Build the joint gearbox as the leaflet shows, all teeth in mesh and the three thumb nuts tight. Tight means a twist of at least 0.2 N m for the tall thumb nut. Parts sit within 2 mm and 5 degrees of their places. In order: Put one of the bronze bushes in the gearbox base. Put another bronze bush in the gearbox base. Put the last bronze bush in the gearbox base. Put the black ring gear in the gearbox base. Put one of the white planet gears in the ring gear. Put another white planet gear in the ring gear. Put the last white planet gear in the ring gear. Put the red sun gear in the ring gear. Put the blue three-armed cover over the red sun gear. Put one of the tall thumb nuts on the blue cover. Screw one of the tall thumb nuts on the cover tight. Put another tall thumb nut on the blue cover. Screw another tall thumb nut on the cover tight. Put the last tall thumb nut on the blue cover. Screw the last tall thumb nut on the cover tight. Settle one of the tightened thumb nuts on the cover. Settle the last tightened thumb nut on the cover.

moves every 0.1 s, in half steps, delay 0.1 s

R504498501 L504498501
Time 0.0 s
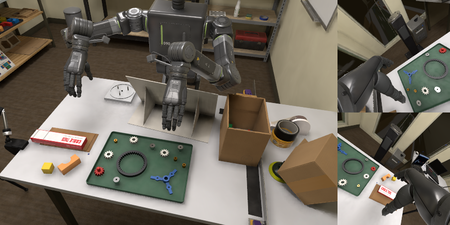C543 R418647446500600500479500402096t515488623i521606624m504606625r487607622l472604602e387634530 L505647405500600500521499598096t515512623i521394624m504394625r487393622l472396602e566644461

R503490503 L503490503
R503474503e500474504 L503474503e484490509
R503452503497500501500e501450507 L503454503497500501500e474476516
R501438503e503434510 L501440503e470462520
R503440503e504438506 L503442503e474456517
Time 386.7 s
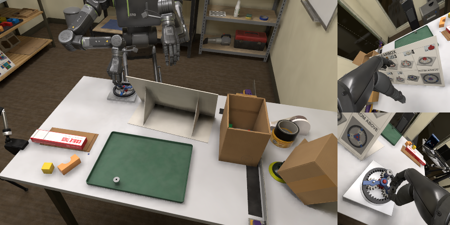C543 R434704534500600500487500401017t515530624i524563624m505562624r490543556l478541551e359660576 L502644502500600501483499599096t515512623i521394624m504394625r487393622l472396602e522649577

R500498500499398502500i500502500m500502500e423442525
R499498502500384500500t500500499i500502500m500503500e424436528
R499500502500384500500t500499499i500503500m500503500e438432520
R499498502501394498500i500501500m500501500e460438508
R500496500501402498500
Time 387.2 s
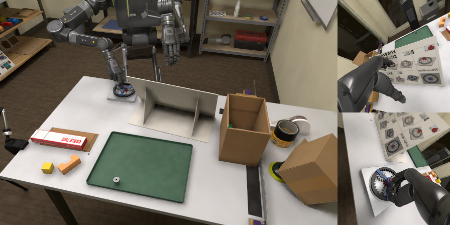C543 R434705534499600500567501425023t515528623i524566624m505566624r490543556l478541551e345646580 L502643502500600501483499599096t515512623i521394624m504394625r487393622l472396602e522649577

R500496500501412498500t500498500m500501500r500499502l500499501
R500494500501414498500t500498501i500501501m501502501r500497503l500498505
R500496500500416500500i500502501m501503501r500498506l500499504
R502496501501414498500r500499504
R504496501501406498500i500501500l501500502
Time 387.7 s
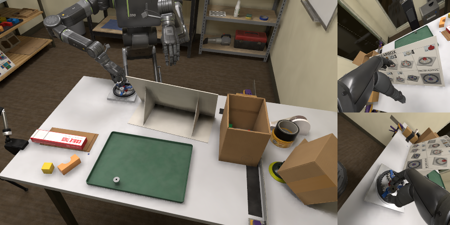C543 R434704534499600500599501487027t515525624i524567625m506568625r490540561l478540555e347641577 L502644502500600501483499599096t515512623i521394624m504394625r487393622l472396602e522650577

R504496501501396498500r500500502
R504496501501386498500r500500502l500500502
R502498501500378500500r500500502l500500502e590506442
R501498503500374500500r500500502e602498440
R501496503500372500500r500500502l500500502e607486442
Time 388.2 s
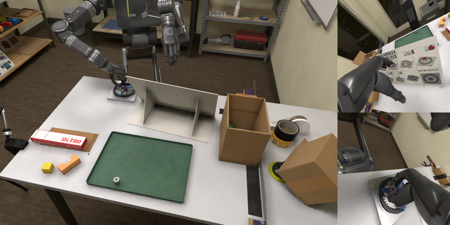C543 R434704534500600500570500571028t515525624i524568625m506568625r490540564l478540558e364644565 L502644502500600501483499599096t515512623i521394624m504394625r487393622l472396602e522650577

R501496503500372500500r500500502e609482449
R502496501499372502500e603478458
R502498501499372504500l501499501e594472465
R502498501499372504500e584456469
R498498499499396504500e561450477
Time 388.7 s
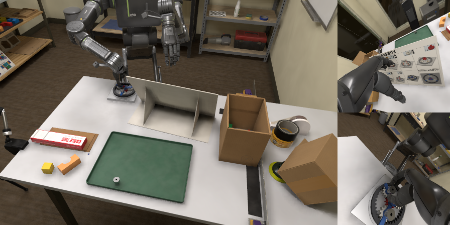C543 R435704534501600501475500597028t515525624i524568625m506568625r490540566l479539560e386638556 L502644502500600501483499599096t515512623i521394624m504394625r487393622l472396602e522650577

R497496501499440502500e535464488
hold
hold
hold
hold
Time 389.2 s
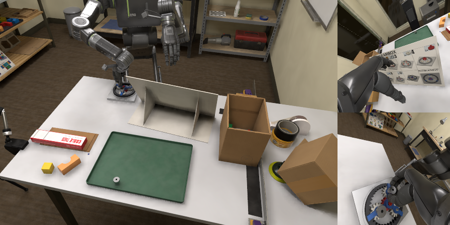C543 R434704534500600501450499587028t515525624i524568625m506568625r490540566l479539560e390633554 L502644502500600501483499599096t515512623i521394624m504394625r487393622l472396602e522650577

hold
R501498503500502500500t500505500i500495500m500496500
R501498503500506500500
R501498503500516500500t500505500i500495500m500496500
R501498503499528502500t500501500i500499500m500501500
R501498503497550501500t501510497i499496499m500497499r500500498l500501498
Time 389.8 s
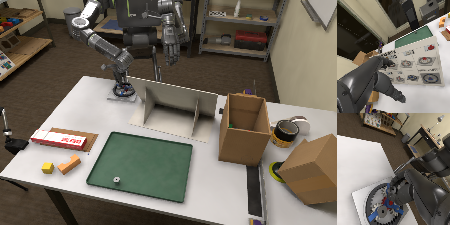C543 R434704534500600501459499591020t515529625i524563626m506565625r490540566l479539560e389634554 L502644502500600501483499599096t515512623i521394624m504394625r487393622l472396602e522649577

R499498502498576499500t502519493i498491497m500492497r500500497l500500497
R499498502498598499500t503522492i498489496m500490496r500500497
R499498504501608498500t503523492i498487496m499490497r500500497l501500497
R499496504500608500500t503522492r500500497
R501496503500608500500t503521493i498489497m499492497r500500497l501501498
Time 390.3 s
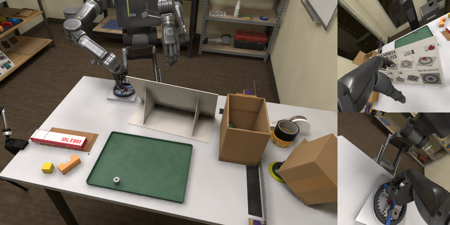C543 R434704534500600500531500595015t514531624i523562625m506562625r490540562l479539556e375638559 L502644502500600501483499599096t515512623i521394624m504394625r487393622l472396602e522650577

R501498503498608499500t504520494i499490497m500493497r500500497l500500498
R501498503498608499500t504517494i499491497m500494497l500500498
R501498503498608499500t503515495i499492497m501495498r500501497l500500498
R501498503500608500500t503512497i498494498m500496499l500501498
R501498503498608499500
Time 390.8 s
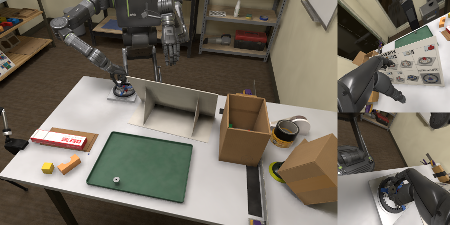C543 R434704534499600500593501536016t514531624i524562625m506563625r490541558l479540552e355639570 L502644502500600501483499599096t515512623i521394624m504394625r487393622l472396602e522650577

R501498503498608499500m500496498r499501499l500501499
R501498503498608499500l500501499
R499498502496604499500
R501498503496604500500t502511497i499493498m500496499r500502499
R502498501500610500500
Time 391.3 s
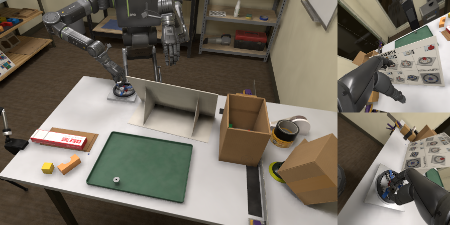C543 R434704534498600499588501453016t515532624i524563625m506563624r490542556l478541551e344637578 L502644502500600501483499599096t515512623i521394624m504394625r487393622l472396602e522649577

R502498501501614498500
R502498501499614497500
R503498499498612499500t502510497
R503498499499610502500
R503498499499610502500
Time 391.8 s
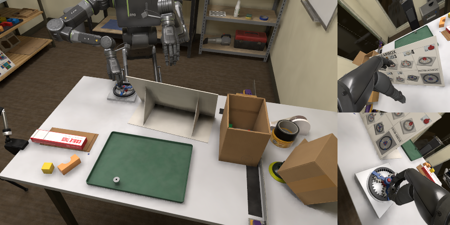C543 R434704534500600501518500402016t515531624i524562625m506562625r490543556l478541551e352648575 L502644502500600501483499599096t515512623i521394624m504394625r487393622l472396602e522649577

R500498500499610502500i499494498m500497499
R500498500499610502500
R500498500499588502500
R502498501501552503500t503513497
hold
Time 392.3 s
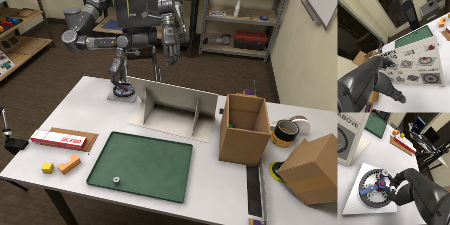C543 R434704534501600500447500415016t514530624i524561625m506562625r490543556l478541551e369660570 L502644502500600501483499599096t515512623i521394624m504394625r487393622l472396602e522649577

R499498502
hold
R499498502501498503500t503509498i499496499e500490496
R499498502501486503500t501503500i500499500m500499500
R499496502501466503500t500499500i500501500m500501500
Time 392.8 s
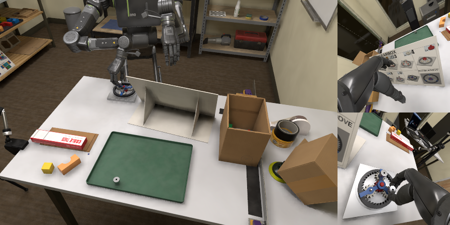C543 R434704534500600500448500415017t514530625i524562625m506562625r490543556l478541551e370658569 L502644502500600501483499599096t515512623i521394624m504394625r487393622l472396602e522649577

R500498500499430502500t499499500m500502500
R500498500500398500500t499498500i500501500m500502500
R499498502500380500500i500502500m500503500e398442539
R499498504500374500500t499497499i500504500m500503500e406436542
R500498504501374498500e424432534
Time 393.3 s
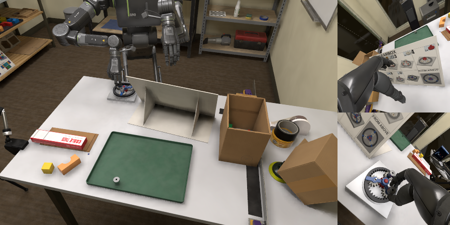C543 R434704534498600500523501403024t514526625i524565625m506566625r490543556l478541551e352648575 L502644502500600501483499599096t515512623i521394624m504394625r487393622l472396602e522649577

R502498505501378498500t500498499r500499501l500499501e446418517
R501496503501396496500i500501500m500501500r500499502l501498503e471412497
R502494501501416496500t501500500i500501500r500498506l501498505e493414484
R500494500501430498500i500501500m500501500r500499504l500499504e508426480
R501494498501432498500e515446480
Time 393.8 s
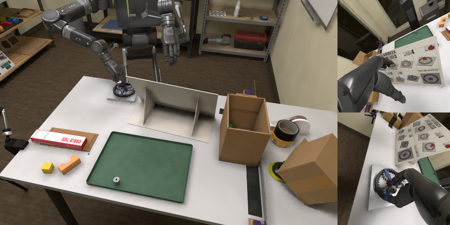C543 R434704534499600500586501449028t514524624i524568625m506568625r490541561l479539556e345630575 L502643502500600501483499599096t515512623i521394624m504394625r487393622l472396602e522649577

R499496497500434500500r500500502l500500502e516476483
R500498500500432500500l501499502e517504485
R501498503500432500500r500500502l501500502e519518484
R503496503501422498500r500500502l500500502e528526479
R503498503501408498500r500500502e545530469
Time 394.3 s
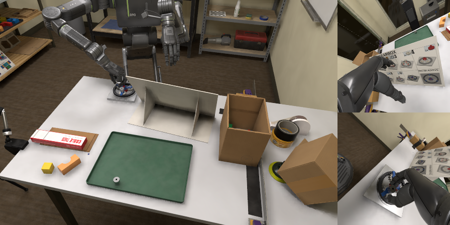C543 R434704534499600500600501503029t514524624i524568625m506568625r490541564l479539558e350629571 L502644502500600501483499599096t515512623i521394624m504394625r487393622l472396602e522650577

R504496501501392498500r500500502e567528458
R504498501501380498500e586522448
R504498501500374500500r500499501e600514445
R501498503500374500500e607508448
R502494501499374502500e608500457
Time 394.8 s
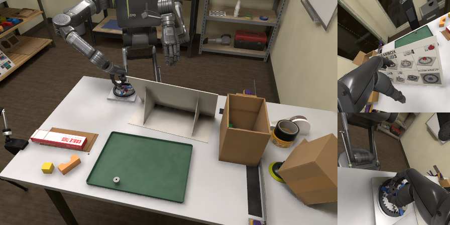C543 R434704534501600500555499583029t514524624i524568625m506568625r490540566l478539559e369634560 L502644502500600501483499599096t515512623i521394624m504394625r487393622l472396602e522650577

R501496503499374502500e605494465
R501498503499374502500e598492471
R499498502499374502500e584486478
R500498500499386504500e566486486
R500496500499428504500
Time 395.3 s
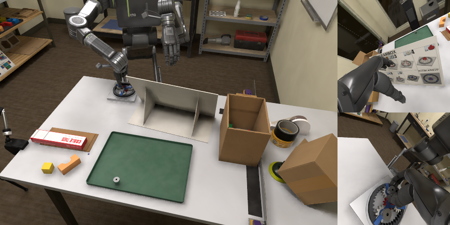C543 R435704535501600501459499591029t514524624i524568625m506568625r490540566l478539559e389631554 L502644502500600501483499599096t515512623i521394624m504394625r487393622l472396602e522650577

R500498500499468502500
hold
hold
hold
hold
R499498502497502501500t501503500i500497500m500497500
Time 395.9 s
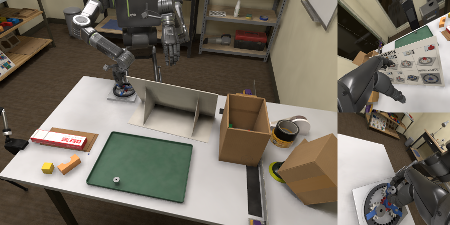C543 R434704534500600501447499585029t514524624i524568625m506568625r490540566l478539559e391631554 L502644502500600501483499599096t515512623i521394624m504394625r487393622l472396602e522650577

R499498502497506501500t501504500i500496500m500496500
R499498502498512499500t500504500i500496500m500496500
R501498503500524500500t500503500i500496500m500496500
R501500503500542500500t500503500
R501500503500568500500t500501500i500499500m500499500
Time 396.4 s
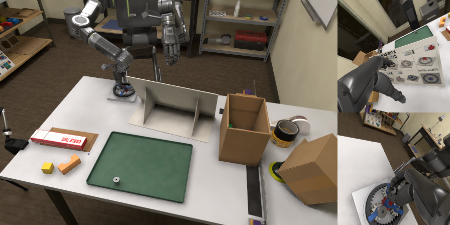C543 R434704534500600500460500592019t515529624i524563625m506563625r490540566l478539559e389632554 L502644502500600501483499599096t515512623i521394624m504394625r487393622l472396602e522650577

R499498502498590499500t502515496i499494498m500494497r500501498l501501499
R499498502498602499500t503526491i498488496m499489495r500500497l501501497
R499498504500606500500t504525491r500500497
R499496504501606498500t504523492i498487496m500489496r500500497l500500498
R500496504501606498500t505520493i498489496m500490496r500500497l500500498
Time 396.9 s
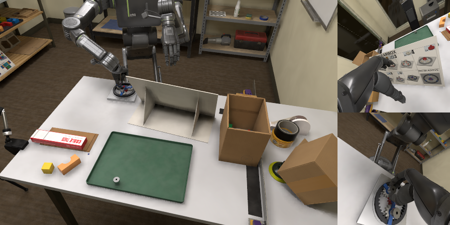C543 R434704534500600500538500592015t513531624i524562625m506562624r490540563l479540556e373636559 L502644502500600501483499599096t515512623i521394624m504394625r487393622l472396602e522650577

R501496503498606499500t505519494i498490497m500491497r500500497l500500498
R501498503498606499500t505516495i498492497m500492497r500500497l501501498
R501498503498606499500t505514496i498493498m500493498r500501497l500501498
R501498503498606499500t504513496i498493498m500494498l500501498
R499498502498606499500t504511497i498494498m500495498r500501498l500500498
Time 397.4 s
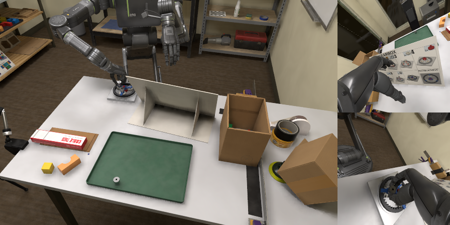C543 R434704534499600500595501531016t514531624i524562625m506562625r490541558l479541553e354637570 L502644502500600501483499599096t515512623i521394624m504394625r487393622l472396602e522650577

R499498502498606499500t503510497l500501498
R499498502498604499500i499493498r500501498
R499498504493598501500t503511497i499492498
R500498504493598501500t502513496i499491497m499494497r499501499
R502498505498608499500m499493497r499501500
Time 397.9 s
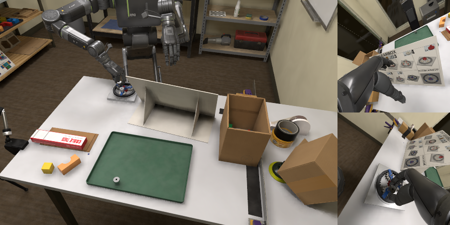C543 R434704534498600499587501451016t515531624i524563625m506562625r490542556l478542551e345634577 L502644502500600501483499599096t515512623i521394624m504394625r487393622l472396602e522649577

R503498503501616496500i498491497
R502498501499614497500t503514496i498491497
R502496501498610499500i498490497m500492497
R502496501497608501500t504515495
R502498501497606501500
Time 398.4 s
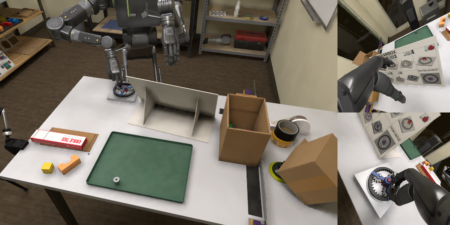C543 R433704534500600501514501401016t515531624i524562625m506561624r490543556l478542551e352646574 L502644502500600501483499599096t515512623i521394624m504394625r487393622l472396602e522649577

R502498501499606502500i498491497m500494498
R502496501499606502500m500495498
R501496503499594502500t502515496i498492498
R501496503499560504500
hold
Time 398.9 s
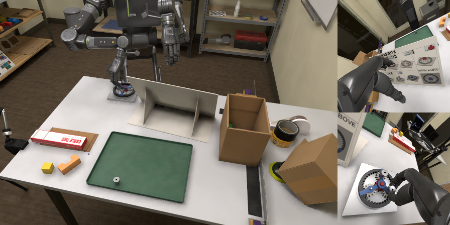C543 R434704535501600500442500418016t515531624i524562625m506561624r490543556l478542551e370657568 L502644502500600501483499599096t515512623i521394624m504394625r487393622l472396602e522649577

Rt503513496i499492497m500496498
Rt502512497i499493498m500496499
Rt502511497i499494498m500497499e500492496
R502498501500490500500t501505499i499497500m500498500
R502498501500474500500t500499500i499500500m500500499
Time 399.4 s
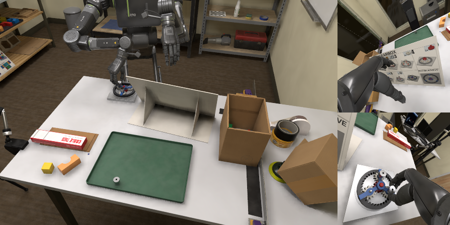C543 R434704535500600500442500419017t515530624i524562626m506562625r490543556l478542551e371656567 L502644502500600501483499599096t515512623i521394624m504394625r487393622l472396602e522650577

R500498500500442500500i500501500m500501500
R500498500500406500500t500499500i500502500m500502500e419456524
R501498503500382500500t500499500i500502500m500502500e402444536
R500496504500374500500t500497500i500504500m500504500e402440545
R500496504500372500500e412442547
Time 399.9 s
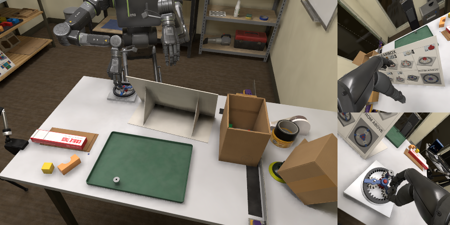C543 R434704534499600500511501401023t515527624i524565626m506565625r490543556l478542551e354647573 L502644502500600501483499599096t515512623i521394624m504394625r487393622l472396602e522649577

R501498503501372498500i500503500r500499501l500499501e433428533
R502498501499386497500m500502500r500499504e459418511
R500494500500408496500l501498505e483416493
R500496500499424497500r500499506e499432487
R500496500501432498500r500499505l500499505
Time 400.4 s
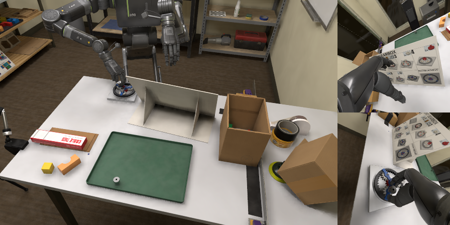C543 R434705534499600500583500444028t515525624i524568626m506568625r490541561l479540555e345630575 L502644502500600501483499599096t515512623i521394624m504394625r487393622l472396602e522650577

R500496500500434500500r500499505l500500504
R500496500500434500500l500500503
R502496501500434500500e519506484
R502498501500428500500e525516480
R503498503500414500500e539526473
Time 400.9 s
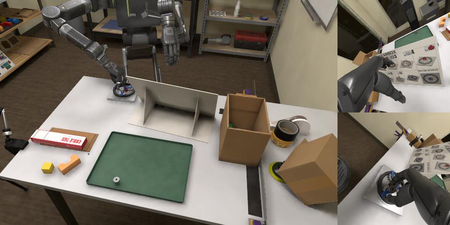C543 R434704534499600499600501494028t515525624i524568626m506568625r490540566l479539559e349628572 L502644502500600501483499599096t515512623i521394624m504394625r487393622l472396602e522649577

R503498503501398498500e554532463
R506496502501384498500e575526453
R503498503501376498500e593520447
R504496501500374500500e603510447
R501496503499374502500e607504453
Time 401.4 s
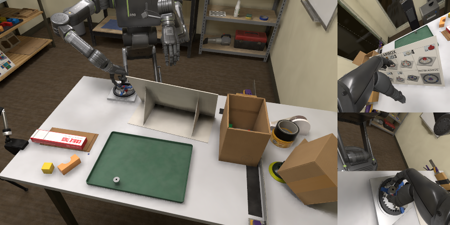C543 R434704534501600500565499576028t515525624i524568626m506568625r490540566l479539559e366633562 L502644502500600501483499599096t515512623i521394624m504394625r487393622l472396602e522649577

R501498503499372502500e608498457
R499498502499372502500e601494468
R499500502499370502500e592490475
R500496500497378503500e576484483
R500496500497412503500
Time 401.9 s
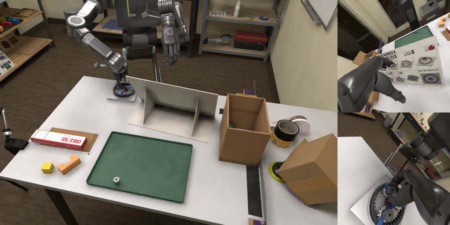C543 R435704535502600501468500595028t515525624i524568626m506568625r490540566l479539559e387632554 L502644502500600501483499599096t515512623i521394624m504394625r487393622l472396602e522650577

hold
hold
hold
hold
hold
Rt500503500i500496500m500499501
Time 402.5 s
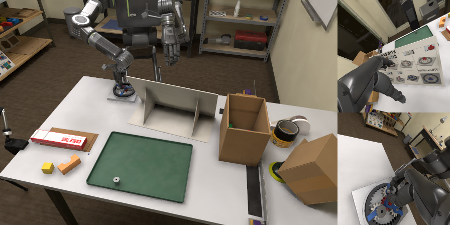C543 R434704534501600500451500587028t515525624i524568626m506568625r490540566l479539559e390631554 L502644502500600501483499599096t515512623i521394624m504394625r487393622l472396602e522650577

R499498502500502500500t500505500i500494500m500496501
R499500502500508500500t500505500i500494500m500495500
R499500502500520500500t500505500m500495500
R499498502500536500500t500508498i499495498m500496498r500500499
R499498502500562500500t501515495i499492497m500494497r500500497l500500497
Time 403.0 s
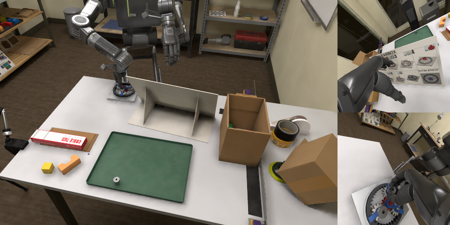C543 R434704534500600500462500592018t515530625i524562626m506563626r490540566l479539559e389631554 L502644502500600501483499599096t515512623i521394624m504394625r487393622l472396602e522649577

R499498502500586500500t502513496i499493498m500495498
R501498503500602500500i499493498m500495498r500500497l501500497
R501498503500608500500t503513496i498492498m500494498r500500497l501501498
R501498503500608500500t503514496l501501498
R499498502500608500500r500500497l500500498
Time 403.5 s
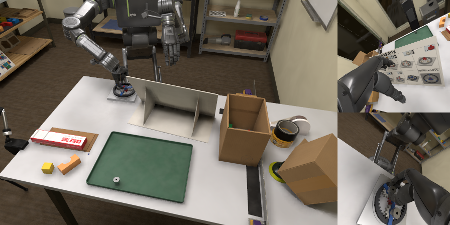C543 R434704534500600500539500592016t514531624i524562626m506563625r490540561l479540555e373635559 L502644502500600501483499599096t515512623i521394624m504394625r487393622l472396602e522650577

R501498503498606499500
R501498503498606499500t503513496r500501497l500500498
R499498502498608499500t503512497i499493498m500495498
R500498500500608500500t503511497r500501498l500501498
R500498500500608500500m500496498r500501498
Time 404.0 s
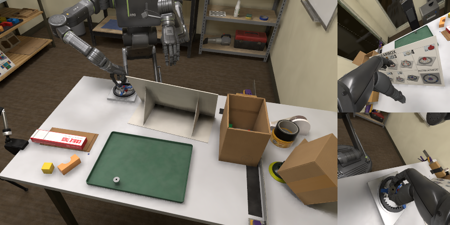C543 R434704534499600500596501529016t515531624i524562626m506563625r490541557l479540552e353636570 L502644502500600501483499599096t515512623i521394624m504394625r487393622l472396602e522650577

R500498500500608500500l500501499
R497498501496602500500t501510498m500496499r500501499
R497500501490596503500r500501499l500501500
R497500501491596505500
R499500502500612500500t501507498i499494498
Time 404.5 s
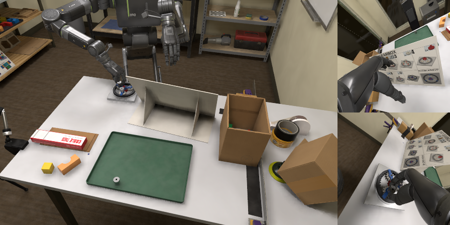C543 R434704534497600498587501450016t515531624i524562626m507563625r490543556l478542551e345633576 L502644502500600501483499599096t515512623i521394624m504394625r487393622l472396602e522649577

R502498501502622494500t502506498m500497499
R502498501502622494500t502504499i499495499r500500501
R502498501499616497500l500499501
R500498500499612502500t502506498i498494498r500500501
R502498501499610502500
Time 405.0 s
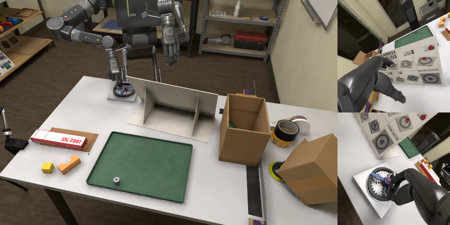C543 R434704534501600500510500401017t515530624i524562626m507563625r490543557l478541552e353645573 L502644502500600501483499599096t515512623i521394624m504394625r487393622l472396602e522649577

R500498500501610503500i499495498
R500498500499604502500t502510498
R501498503500572504500t502513496i499494498m499496498
R501498503500536504500t503515496r500500499l500501499
Rt503514496
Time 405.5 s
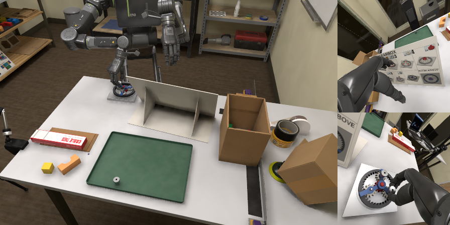C543 R434704534501600500446500416016t515530624i524561625m506562625r490543557l478541552e369655567 L502644502500600501483499599096t515512623i521394624m504394625r487393622l472396602e522649577

Ri499493498
hold
R499498502500492500500t501508498i499496499m500498499e494488498
R499498502499480502500t500501500i499500500m500499500
R499498502499454502500t500499500i500501500m500501500
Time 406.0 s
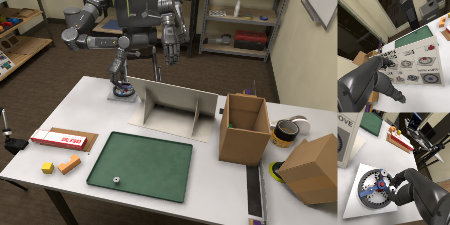C543 R434704534500600500449500414017t515529624i524562625m506562625r490542556l478542551e368654567 L502644502500600501483499599096t515512623i521394624m504394625r487393622l472396602e522649577

R501498503500418500500t500499500i500502500m500502500
R499498502500388500500t499498500i500502500m500503500e405450537
R499498504500374500500t499498500i500502500m500503500e400440544
R500498504500374500500t499497500i500503500m500503500e413440545
R503498503501374498500i500503500r500500501l500499501e435432532
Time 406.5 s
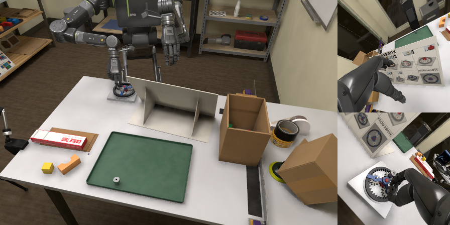C543 R433705534498600500530501405025t515526624i524565626m506566625r490542556l478542551e350643575 L502644502500600501483499599096t515512623i521394624m504394625r487393622l472396602e522650577

R504496501499384497500t500499500i500502500e461414510
R502494501500404496500i500502500m500501500r500498505l501499504e485412494
R500494500500422496500r500498506l501498505e501428487
R500494500501432498500m501501501r500498506l501498505e510450485
R500498500500436500500r500500504l500499504e516466483
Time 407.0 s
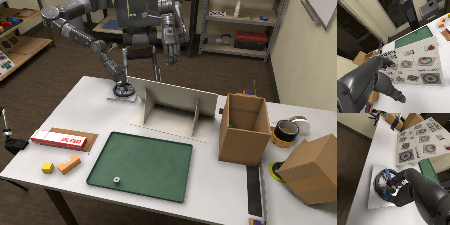C543 R434705534500600500588500453028t515525624i524568626m506568625r490540563l479539556e346626574 L502644502500600501483499599096t515512623i521394624m504394625r487393622l472396602e522649578

R503496499498436499500m500501500r500500503
R502496501498438499500l500500502
R503496503501436498500
R503498503500426500500r500500501
R501498503500408500500e545530469
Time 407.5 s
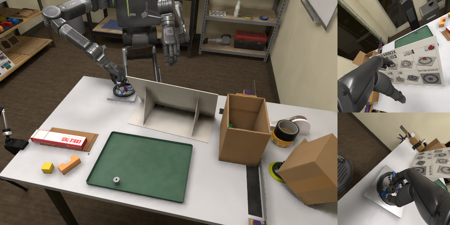C543 R434704534500600500600500504028t515525624i524568626m506569625r490540566l479539560e350628571 L502644502500600501483499599096t515512623i521394624m504394625r487393622l472396602e522649578

R503498503500392500500e565526455
R504496501501382498500e584520447
R504496501500376500500e599516447
R502496501500372500500e606508450
R501498503499372502500e610502456
